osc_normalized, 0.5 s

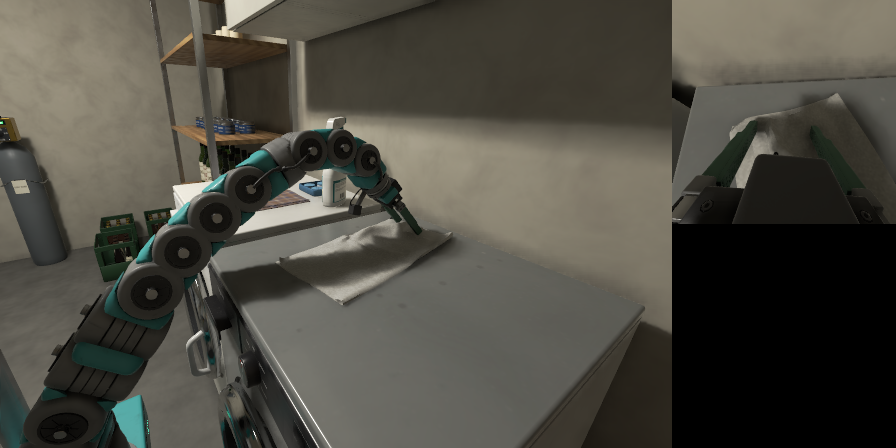R 809 -26 866, 65 -12 -75, -18 -98 0, 77. Camera 233 -537 1155, 53 77 -37, 83 -56 2

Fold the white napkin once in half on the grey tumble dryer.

[0.003, 0.105, 0.186, -0.008, -0.077, -0.027, 0.06]
